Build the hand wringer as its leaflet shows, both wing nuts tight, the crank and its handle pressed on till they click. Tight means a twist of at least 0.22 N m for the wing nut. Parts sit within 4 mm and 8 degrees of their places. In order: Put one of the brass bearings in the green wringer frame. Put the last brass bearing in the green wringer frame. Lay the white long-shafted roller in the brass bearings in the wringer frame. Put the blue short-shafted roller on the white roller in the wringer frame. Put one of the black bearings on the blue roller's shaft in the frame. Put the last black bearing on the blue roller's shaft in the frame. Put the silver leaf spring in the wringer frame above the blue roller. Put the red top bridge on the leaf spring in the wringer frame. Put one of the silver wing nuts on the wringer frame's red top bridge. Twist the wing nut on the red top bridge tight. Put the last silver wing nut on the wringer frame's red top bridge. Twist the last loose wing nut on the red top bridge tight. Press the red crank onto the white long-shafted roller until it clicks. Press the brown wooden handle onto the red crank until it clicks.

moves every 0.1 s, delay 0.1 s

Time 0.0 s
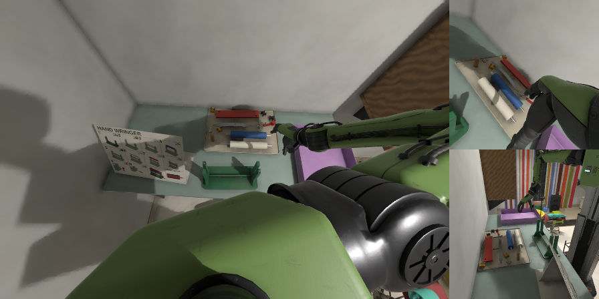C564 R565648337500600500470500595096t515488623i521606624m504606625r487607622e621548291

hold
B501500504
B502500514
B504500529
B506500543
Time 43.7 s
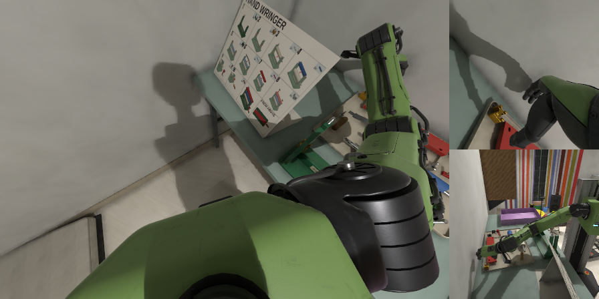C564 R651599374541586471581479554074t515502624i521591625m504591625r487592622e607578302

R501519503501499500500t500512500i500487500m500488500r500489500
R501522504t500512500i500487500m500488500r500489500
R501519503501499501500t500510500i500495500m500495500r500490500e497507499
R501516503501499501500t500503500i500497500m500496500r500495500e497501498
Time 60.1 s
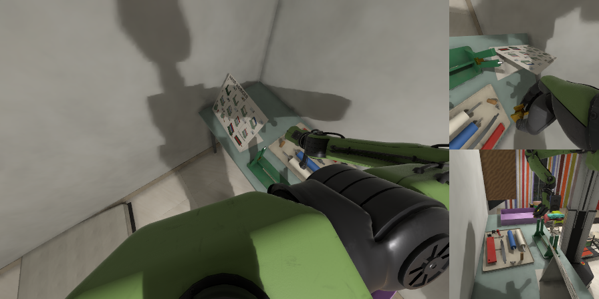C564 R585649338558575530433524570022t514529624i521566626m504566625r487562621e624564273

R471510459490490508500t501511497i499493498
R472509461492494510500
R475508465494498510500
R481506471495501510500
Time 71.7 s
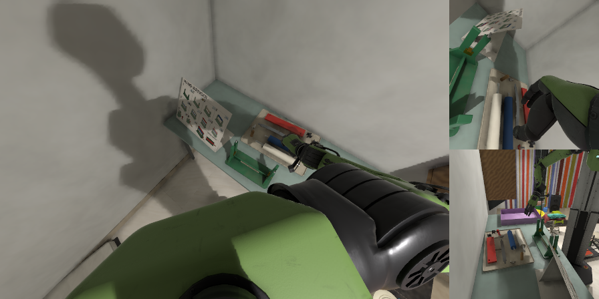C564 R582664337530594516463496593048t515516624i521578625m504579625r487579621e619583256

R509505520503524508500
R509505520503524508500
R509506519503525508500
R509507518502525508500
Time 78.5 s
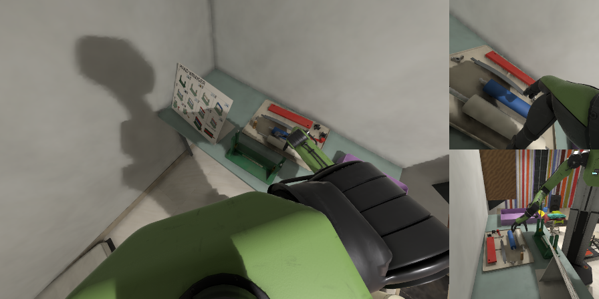C564 R591674355506600504557493582096t516488623i524604625m506606626r490540566e598610263

hold
hold
hold
hold
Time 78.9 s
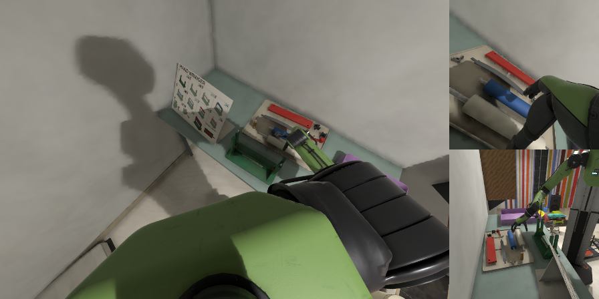C564 R591674355506600504557493582096t516488623i524604625m506606626r490540566e598610263

hold
hold
hold
hold
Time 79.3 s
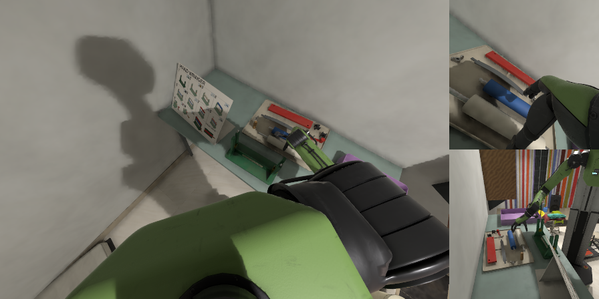C564 R591674355506600504557493582096t516488623i524604625m506606626r490540566e598610263

hold
hold
hold
hold
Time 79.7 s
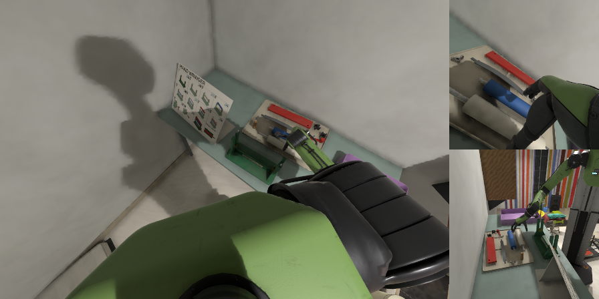C564 R591674355506600504557493582096t516488623i524604625m506606626r490540566e598610263

hold
hold
hold
hold
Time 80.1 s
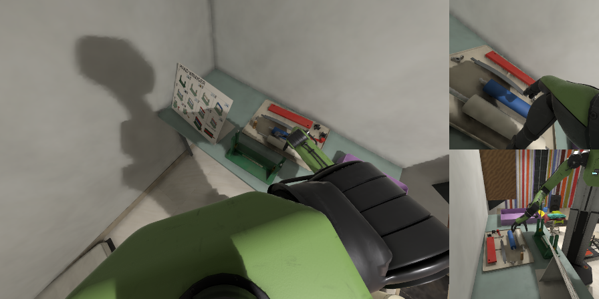C564 R591674355506600504557493582096t516488623i524604625m506606626r490540566e598610263

Rt500503501i500499501m500499500
R500505500t499514502i500491501m500491500
R499510501499500501500t499516501i500488500m500488499
R499512501t500512500i500489500m500489500
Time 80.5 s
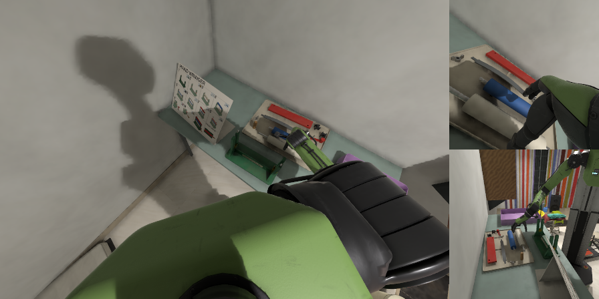C564 R591676355506600504557494582088t515497625i524598626m506601626r490540566e598611264

R499512500499500501500t500509500i500490500m500488500
R500511500500500501500t500506500i500495500m500488500
R499511500500500501500t500507500i500496500m500494500
R499512501499500501500i500496500m500495500
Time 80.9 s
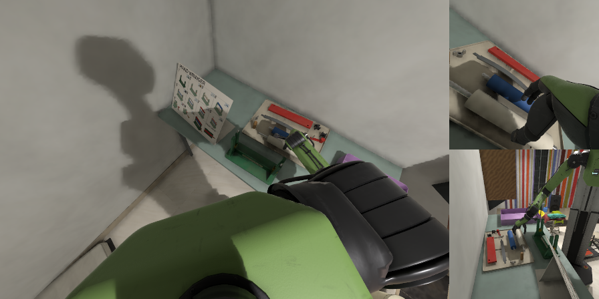C564 R591681355504600503557496582062t515509625i524586626m506585625r490540566e595613264

R500512501499500501500t500499500i500499500m500499500
R500511500t500504500i500498500m500496500r500501499
R499511500500499501500t500501500i500498500m500499500r500501500
R499512501500499501500t500503500m500498500
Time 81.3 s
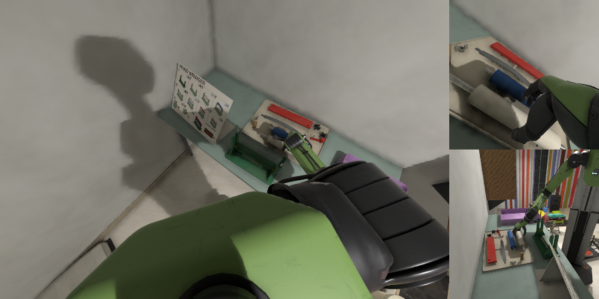C564 R590686355502600501557498582056t515512625i524584626m506582625r490540566e592615265

R500512501499500501500t500499500m501500500
R500511500r500499500
R500511500500500501500
R500506500
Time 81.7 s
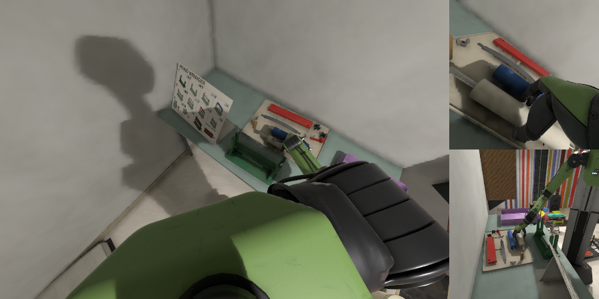C564 R590692355500600500556500583055t515512625i524582626m507581625r490540566e589617266

R500502500m500502500
hold
hold
Rm499502500
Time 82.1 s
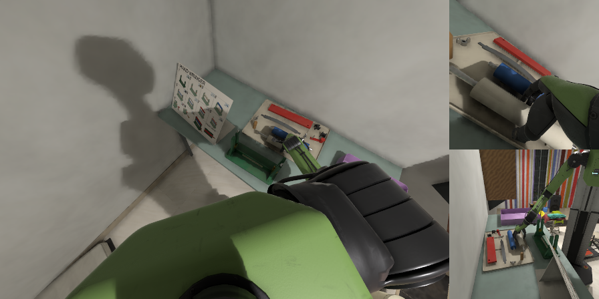C564 R590692355500600501556500583055t515512625i524582626m507581625r490540566e588617266

Rm499502500
Rt500504500i500496500m500497500
Rt500505500i500495500m500495500
Ri500495500
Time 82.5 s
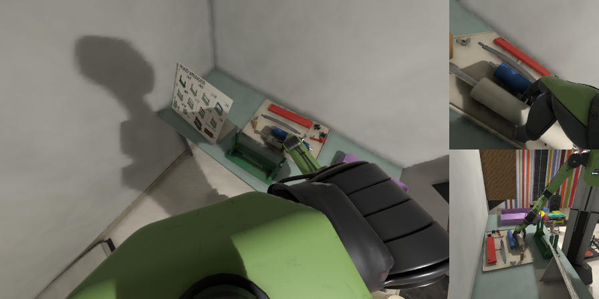C564 R590692355500600501556500583051t515514625i524580626m506580625r490540566e588617266

Rt500504500i500495500m500495500
Rt500504500i500494500m500495500
Rt500504500i500494500m500495500
Rt500501500i500499500m500501500
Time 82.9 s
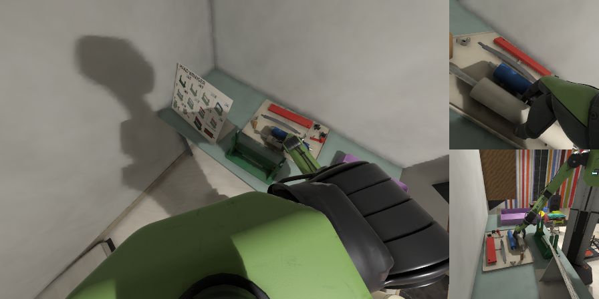C564 R590693355500600501556500583042t515518625i524575626m506575625r490540566e588617266

Rt501513497i499493498m500494498r500501499
Rt502527493i498486497m500487496r500500497
Rt503536488i498480495m499482494
Rm499482494r500500497
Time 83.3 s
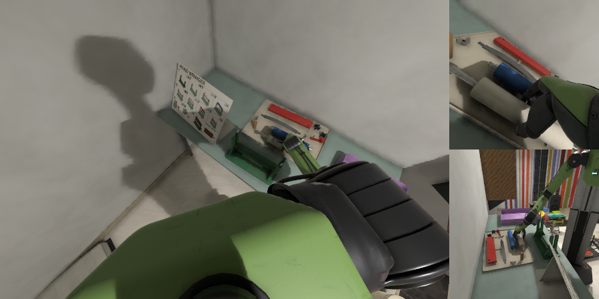C564 R590693355500600500556500583038t515521624i523574625m507574625r490540564e588617266

Rt503536488i498480495m499481494r500500497
Rr500500497
Rt504536487r500500497
hold
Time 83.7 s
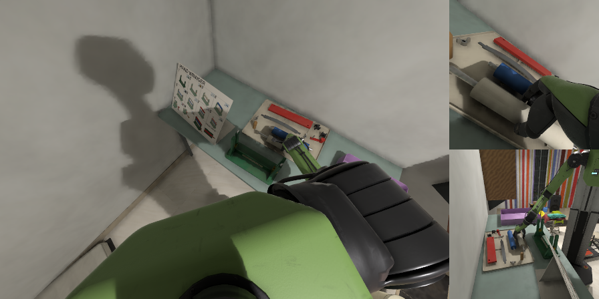C564 R590693355500600500556500583038t515521624i523573625m506573625r490540560e588617266

Rr500501497
R500496499e500496500
R500488499e500489500
R499479500500500500500m500481493r500501499e501482500
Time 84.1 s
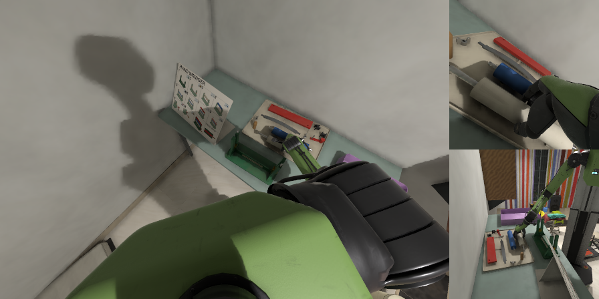C564 R590693355500600500556500583038t515521624i523573626m506573626r490541557e588618266

R498472501e502478500
R499468500e504476499
R499470500t503536487r499501499e503476499
R500475500e501478500
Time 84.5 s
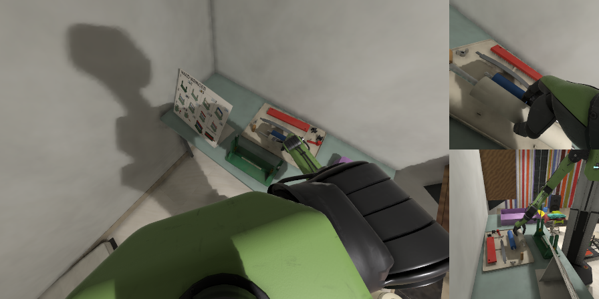C564 R590691355500600501556499583038t516521624i524573626m507573626r490542556e589618266

R499477500e500478500
R499476500e500478500
R499477500e500479500
R499480499e498479501
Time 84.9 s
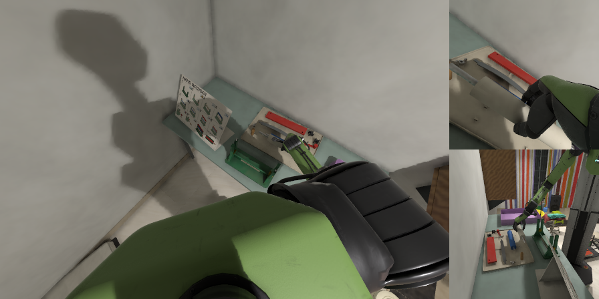C564 R590691355500600501556499583038t515521624i524573626m507573626r489543555e589618265

R499487499e498485501
hold
hold
hold
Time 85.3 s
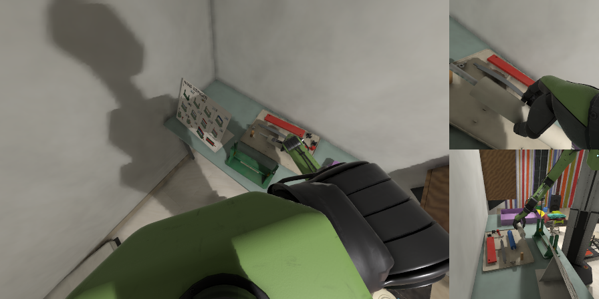C564 R590693355500600500556500583038t515521624i524573626m507573626r489543555e588617266

hold
hold
B507500506
B520500518
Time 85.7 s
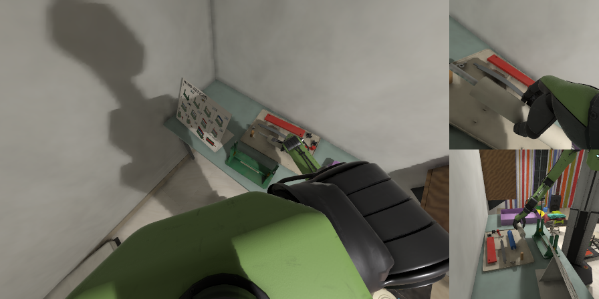C564 R590693355500600500556500583038t515521624i524573626m507573626r489543555e588617266

B529501527
R496500506 B528501526
B516500514
R500497496
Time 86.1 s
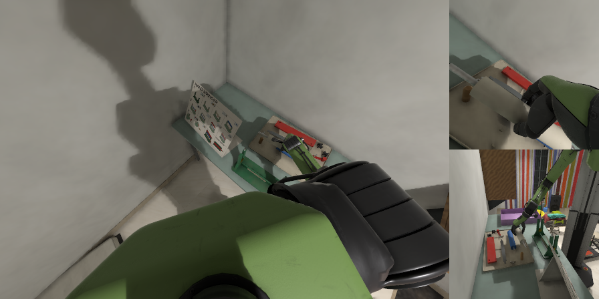C565 R590693354500600500556500583038t515521624i524573626m507573626r489543555e589617262

hold
hold
hold
hold
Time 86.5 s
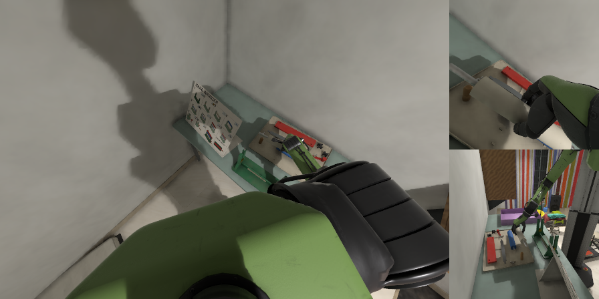C564 R590692356500600501556500583038t515521624i524573626m507573626r489543555e587617268

hold
hold
hold
hold
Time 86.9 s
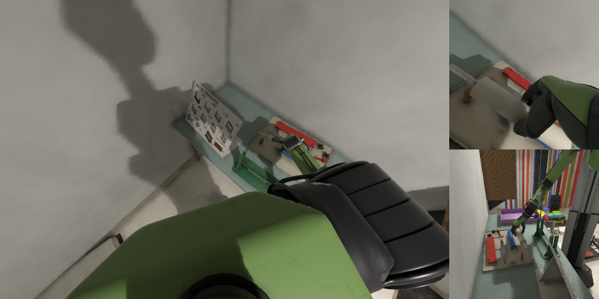C564 R590693355500600500556500583038t515521624i524573626m507573626r489543555e588617266

R493483511500491495500
R486468523499481490500
R482460526499477487500
R481460522499477486500
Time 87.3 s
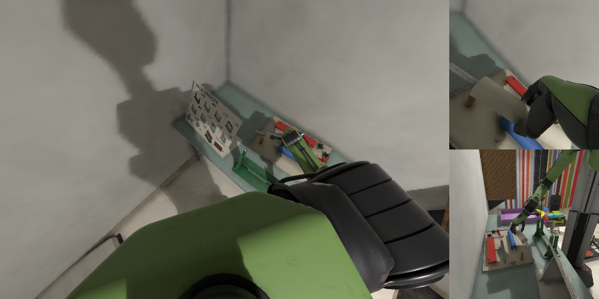C564 R587684361510600500540496591038t515521624i524573626m507573626r489543555e588617267

R480459520499477486500
R480460517499478485500
R480460516499478485500
R480460515499478484500
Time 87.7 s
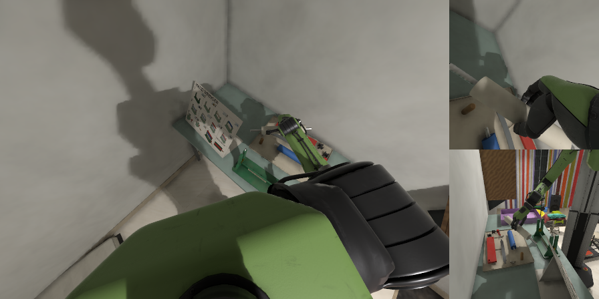C564 R580667370531595506505492600038t516521624i524573626m507573626r489543555e588616272

R480460512500478484500
R480460509500479483500
R480460506500479483500
R480461504500479482500
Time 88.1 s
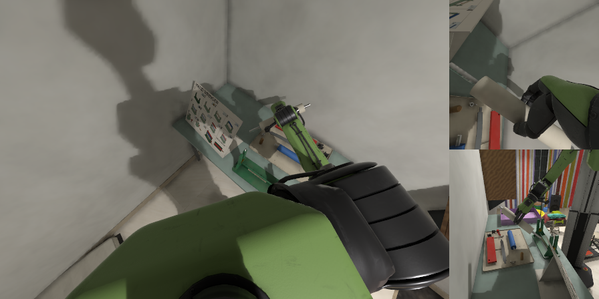C564 R572650376550585519471495596038t516521624i524573626m507573626r489543555e586616276

R482464502499480482500
R483468498498481481500
R484475493497481481500
R485483489496481481500
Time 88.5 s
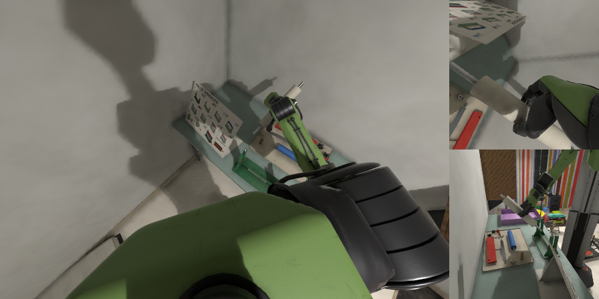C564 R565635377563569535444509582037t516521624i524573626m507573625r489543555e583617279

R487491485494482481500
R488497481492482481500
R489504478491482482500
R489508476489482483500t501536487m498481492
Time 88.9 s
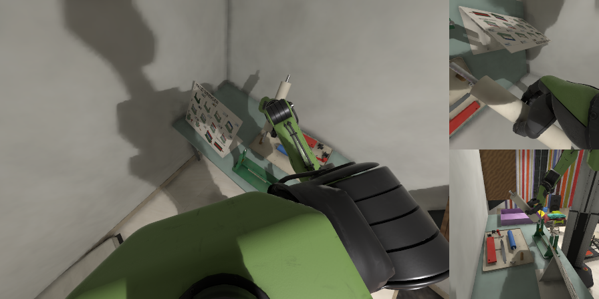C564 R560632370569554548429535562037t517521624i524573626m507573626r489543555e579620277

R491514473488483483500
R493519470486483484500
R494525467485483485500
R494528465484483487500
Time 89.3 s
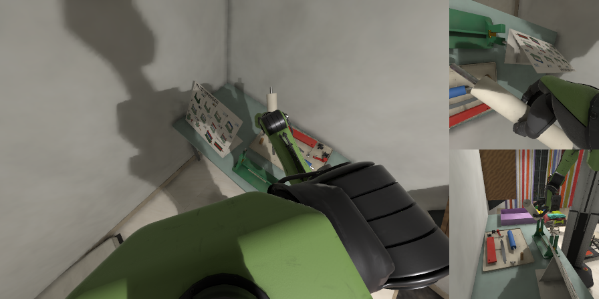C564 R557639359567547557429562533037t517521624i523573626m506573625r489543555e575624269

R494530462483483488500t500535488i499480495
R495530460482483489500
R495529459482483490500
R496529458482483491500
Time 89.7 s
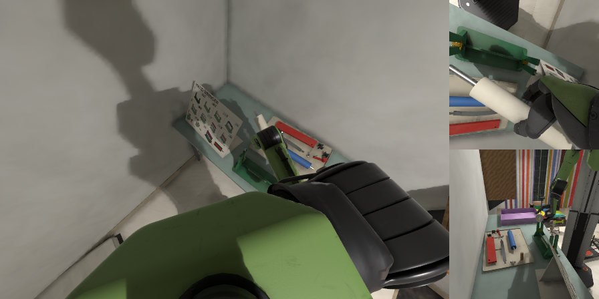C564 R555653342560551561438578496037t515521624i524573626m506574625r489543555e570626256

R496529457481483492500
R496528458481483493500
R497523462484485495500
R497518468487488497500
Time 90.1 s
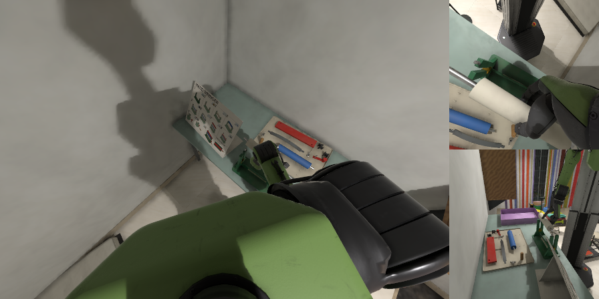C564 R553667324551562561453578459037t513521624i524573626m506574625r489543555e566627244

R498509481492494498500
R499502494t505535488
R499499500500500500500
hold
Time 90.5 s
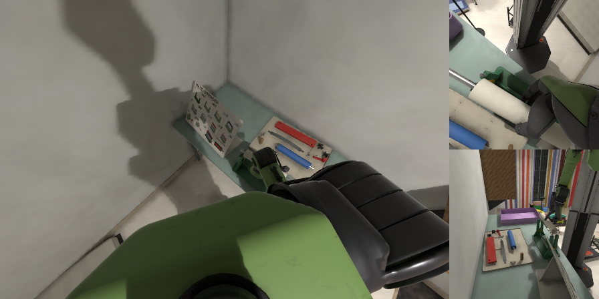C564 R553671317547566558459575448037t513522624i524573626m506574625r489543555e565626239

R499499500
R499505500500503501500
R500512501500505501500
R500513501
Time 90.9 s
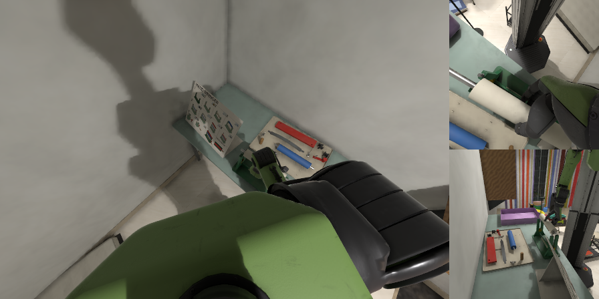C564 R553673318548567557457575449037t513521624i524573626m506574625r489543555e564627240

R500511500t506535488m499479492
R499509499
R499508499
R499507499500500500500
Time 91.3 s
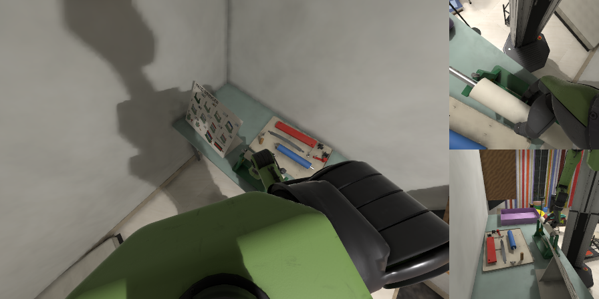C564 R553679318549567556456574450037t515521624i524573626m506574625r489543555e564627240

R499508499
R499512500499500500500
R500517499
R500522500499500500500i498479494m500481493
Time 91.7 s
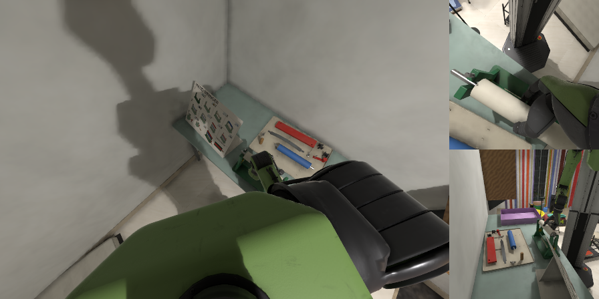C564 R553684318548568556455574449037t516521624i524574626m505573625r489543555e563627240

R500526500499500501500
R500528500
R500528500499500501500
R499522501
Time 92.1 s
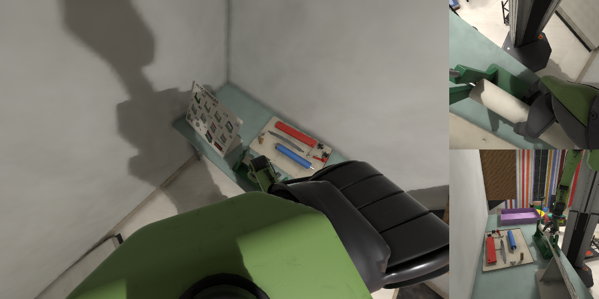C564 R554696318548569555455573448037t516521624i525573626m506573625r489543555e561628241

R499515501
R499509500
R499505500
hold
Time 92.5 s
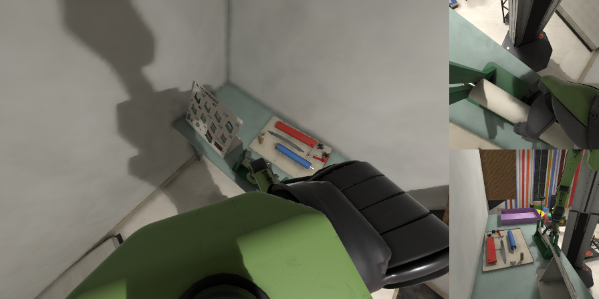C564 R553703318547570554454572448037t515521624i525573626m506574625r489543555e560628243

hold
R500499500500500500500
hold
hold
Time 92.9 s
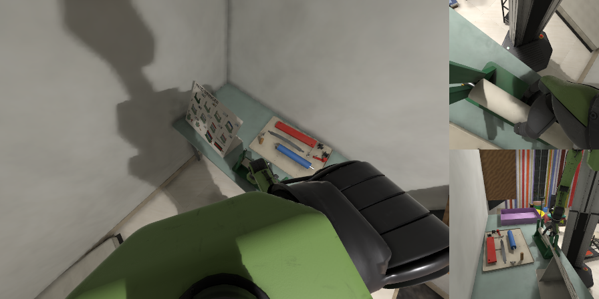C564 R553703318547570554454572447037t515521624i525573626m506574625r489543555e560628243

hold
hold
hold
hold
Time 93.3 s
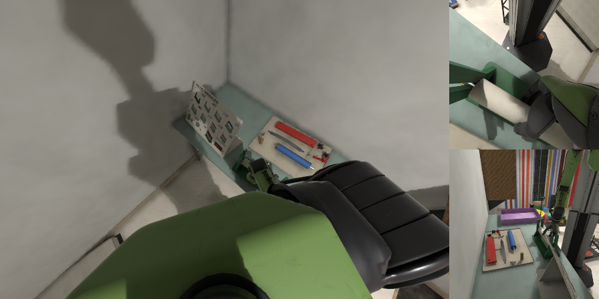C564 R553703318547570554454572447037t515521624i525573626m506574625r489543555e560628243

hold
Rt504534489i497481495m499482494
R500500500t502517496i498491498m500491497
R499500501t500499500i501500500m500499500
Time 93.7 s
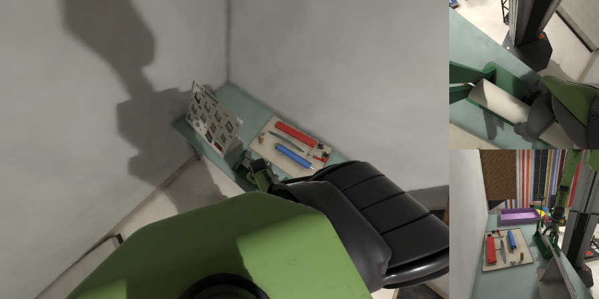C564 R553703318547570554454572447038t515521624i524573626m506574625r489543555e560628243

R499500501500501500500t500499500i501502500m500501500
Rt500498500i500502500m500502500
Rt500497500i500503500m500503500
Rt500491500i499508500m500508500r500499503
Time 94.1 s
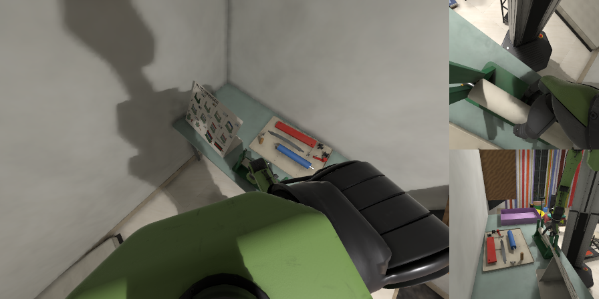C564 R553703318547570554454572448043t515518624i525576626m507576625r489543555e559628243

Rt500491500m500510500r500499505
Rt500494500m500505500r500499506
Rt500498500m499500500r501499506
Rr501499505
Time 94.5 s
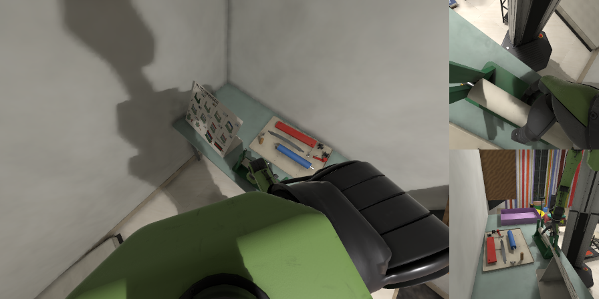C564 R553703318547570554454572448060t515510625i524583626m507585625r489541561e559628243

R499495498t500501500m500499500
R497486496r500499502
R495479494500500501500
R494476493501502501500
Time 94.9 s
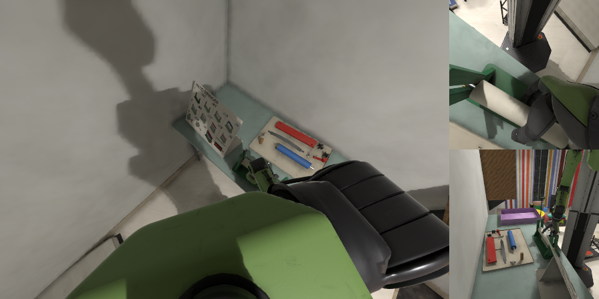C564 R552699317547570554454572448059t515510625i524583626m506584625r490540566e560628242

R495476495505508503500
R497478497510516505500
R501479501512521507500
R504479504513522507500
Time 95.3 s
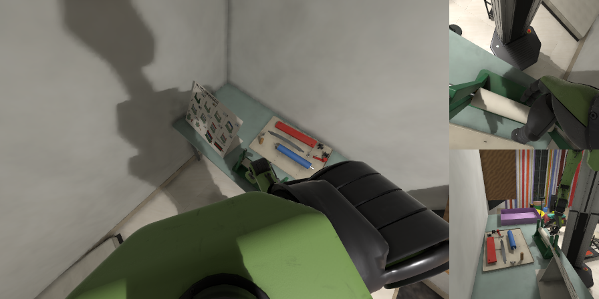C564 R551689315552568552442573464058t515510625i524583626m506584625r490540566e561627236

R509480508513523507500
R513483512513523507500
R516487516513523507500
R519491518512523508500
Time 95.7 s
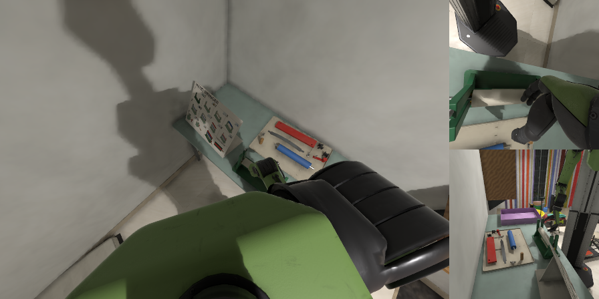C564 R555680319561565545427569501058t515510625i524583626m506584625r490540566e569624234

R521494520511523508500
R522495520510523509500
R522496521510523509500
R522498521510523510500
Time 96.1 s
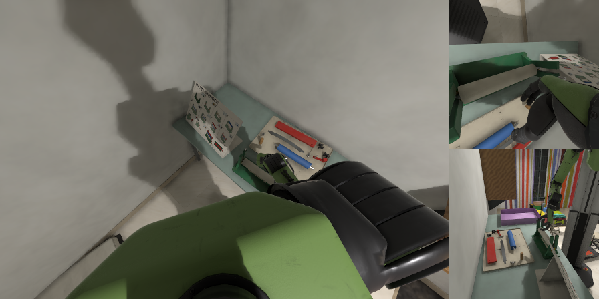C564 R564678327567566533426556538058t515510625i524583626m506584625r490540566e579621239

R522499520510523511500
R523499520510522511500
R523500520509522512500
R522502519509523512500
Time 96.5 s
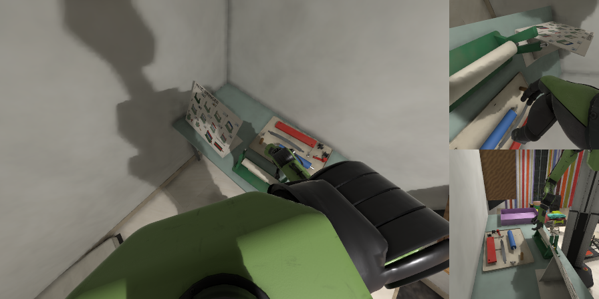C564 R574678336564574520437536569058t515510625i524583626m506584625r490540566e589617246

R521504519508522513500
R520506518508522513500
R519509516507522513500
R517511514506522514500
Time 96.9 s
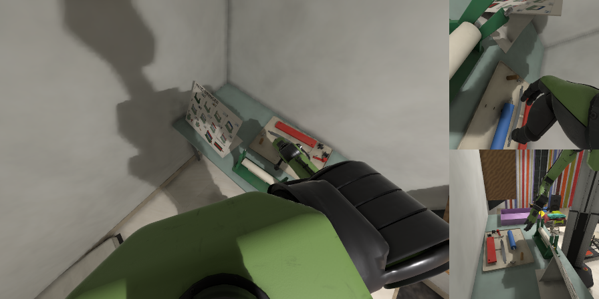C564 R583681343553584509460516590058t515510625i524583626m506584625r490540566e594614252

R515512512506522514500
R514513511506522514500
R513515510505522514500
R512516509505523514500
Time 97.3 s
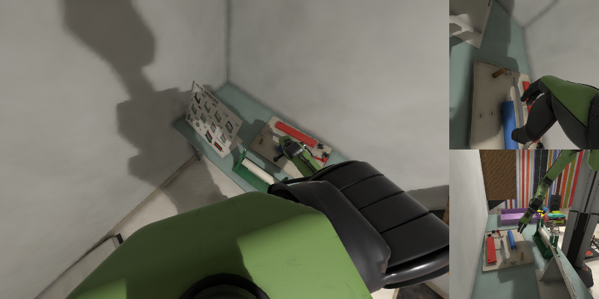C564 R588687348536593501491502600058t515510625i524583626m506584625r490540566e594614257

R510517507505523514500
R509517506505522514500
R508518505506522514500
R508518504505522514500
